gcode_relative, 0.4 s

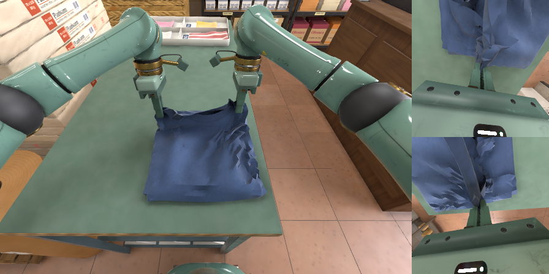R 573 -103 922, -21 3 -98, 98 0 -21, 3. L 553 139 922, -21 -3 -98, -98 0 21, 4. Base. Head 0 52. Camera 179 0 1279, 62 0 -79, 0 -100 0

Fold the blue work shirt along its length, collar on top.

T1 G91 G1 X16.3 Y-0.4 Z-6.5 A-0.6 B1.1 C0.3 S0.3
T2 G91 G1 X13.9 Y-1.3 Z-7.2 A0.5 B1.2 C-0.1 S2.0
